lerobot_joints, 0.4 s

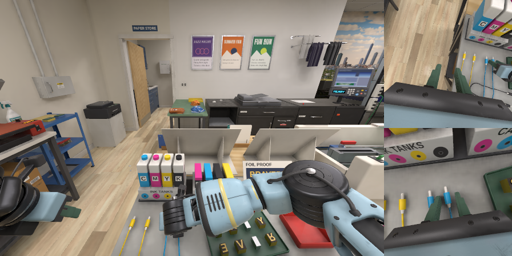R joints 110 3 -113 93 57 -67 95, 515 51 16, 50 6 -86, 12 -99 0, 33. L joints 118 79 -85 139 -105 83 -119, 413 320 204, 50 0 -87, 0 -100 -1, 33. Torso joints 463. Base. Head 0 22. Camera 170 0 538, 93 0 -38, 0 -100 0
{"right_j1.pos": 110.2, "right_j2.pos": 3.3, "right_j3.pos": -112.9, "right_j4.pos": 92.8, "right_j5.pos": 56.9, "right_j6.pos": -66.6, "right_j7.pos": 95.4, "right_grip.pos": 30, "left_j1.pos": 118.2, "left_j2.pos": 78.6, "left_j3.pos": -85.3, "left_j4.pos": 139.1, "left_j5.pos": -105.0, "left_j6.pos": 82.9, "left_j7.pos": -119.0, "left_grip.pos": 30, "t1.pos": 463.2, "forward.pos": 0.0, "left.pos": 0.0, "turn_left.pos": 0.0, "pan.pos": 0.0, "tilt.pos": 22.2}

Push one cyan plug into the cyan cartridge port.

{"right_j1.pos": 110.1, "right_j2.pos": 3.3, "right_j3.pos": -112.7, "right_j4.pos": 92.4, "right_j5.pos": 57.6, "right_j6.pos": -66.5, "right_j7.pos": 94.8, "right_grip.pos": 0, "left_j1.pos": 118.2, "left_j2.pos": 78.6, "left_j3.pos": -85.3, "left_j4.pos": 139.1, "left_j5.pos": -105.0, "left_j6.pos": 82.9, "left_j7.pos": -119.0, "left_grip.pos": 30, "t1.pos": 463.2, "forward.pos": 0.0, "left.pos": 0.0, "turn_left.pos": 0.0, "pan.pos": 0.0, "tilt.pos": 22.1}
